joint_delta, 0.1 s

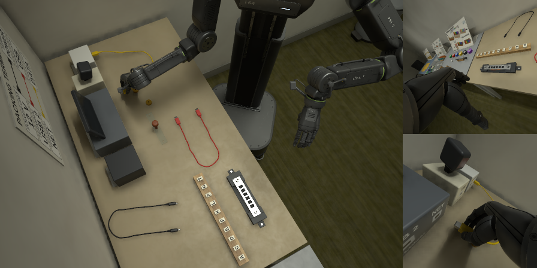R joints 7 -1 43 82 -44 -79 105, 307 -522 53, 16 -18 -97, -74 -67 0, 11, tips 13 27 104, 19 51 105, 5 51 105, -9 36 47, -18 35 43. L joints 32 55 -55 129 24 -78 64, 445 189 253, 0 0 -100, -100 0 0, 81, tips 13 10 103, 18 -89 104, 3 -89 105, -11 -90 102, -24 -88 86. Torso joints 865. Base. Camera 959 -38 1198, -41 -9 -91, -23 97 1

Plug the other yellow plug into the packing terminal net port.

R532502521459475513514489t502520492i499490496m500491497r500500500l500500500 L500501500501500500500500 B500500500
